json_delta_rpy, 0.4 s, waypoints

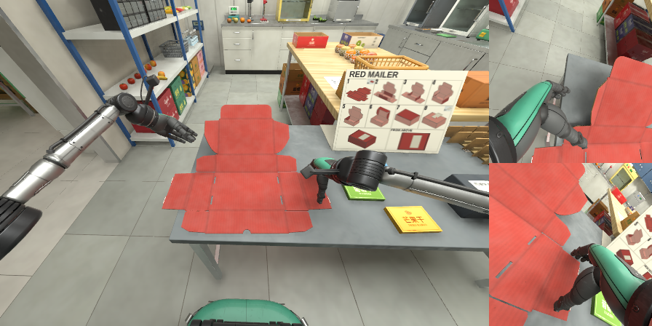R 490 -214 30, 3 -3 -100, 100 2 3, 96, tips 15 -12 123, 21 106 124, 4 107 125, -12 107 122, -28 103 103. L 645 208 94, -13 -79 -60, -83 -24 50, 96, tips 15 12 123, 21 -105 124, 4 -107 125, -12 -107 122, -29 -104 102. Base. Head 2 36. Camera 167 3 462, 69 2 -72, 3 -100 -1

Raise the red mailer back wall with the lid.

{"right": {"position": {"x": -1.0, "y": 13.3, "z": -12.2}, "rotation": {"roll": 1.0, "pitch": -0.8, "yaw": 0.6}, "thumb": {"thumb_x": 0.1, "thumb_y": 0.1, "thumb_z": 0.0}, "index": {"index_x": -0.3, "index_y": 1.0, "index_z": -0.3}, "middle": {"middle_x": 0.0, "middle_y": -0.1, "middle_z": 0.2}, "ring": {"ring_x": 0.0, "ring_y": 0.2, "ring_z": 0.0}, "little": {"little_x": -0.3, "little_y": 0.8, "little_z": -0.9}}, "left": {"position": {"x": -0.7, "y": 0.0, "z": 0.5}, "thumb": {"thumb_x": -0.1, "thumb_y": -0.4, "thumb_z": 0.5}, "index": {"index_x": 0.1, "index_y": 0.1, "index_z": 0.0}, "middle": {"middle_x": 0.1, "middle_y": -0.3, "middle_z": -0.4}, "ring": {"ring_x": 0.0, "ring_y": -0.2, "ring_z": -0.1}, "little": {"little_x": 0.1, "little_y": -0.1, "little_z": -0.1}}}
